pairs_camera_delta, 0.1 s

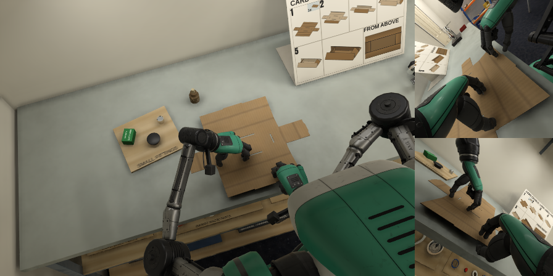R 221 130 1117, -1 18 98, -30 -94 17, 21, tips 15 29 125, 24 65 125, 6 65 125, -10 40 66, -21 39 60. L 82 71 1179, 9 48 87, -96 28 -5, 65, tips 16 -5 124, 23 -85 125, 6 -85 125, -10 -41 65, -21 -39 59. Base. Camera 1082, -10 -49 -87

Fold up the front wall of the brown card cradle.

R: position x=-2 y=-2 z=+10 rotation rx=+0.0 ry=+0.0 rz=+0.1 thumb thumb_x=+0 thumb_y=+0 thumb_z=+0 index index_x=+0 index_y=+1 index_z=+1 middle middle_x=+0 middle_y=+1 middle_z=+0 ring ring_x=+0 ring_y=+0 ring_z=+0 little little_x=+0 little_y=+0 little_z=+0 | L: position x=+0 y=+11 z=+16 rotation rx=-0.7 ry=+0.0 rz=+0.4 grip=-2 thumb thumb_x=+0 thumb_y=-2 thumb_z=+0 index index_x=+1 index_y=+0 index_z=+1 middle middle_x=+0 middle_y=+0 middle_z=+0 ring ring_x=+0 ring_y=+0 ring_z=+0 little little_x=+0 little_y=+0 little_z=+0 | base forward=+0 left=+0 turn_left=+0.0
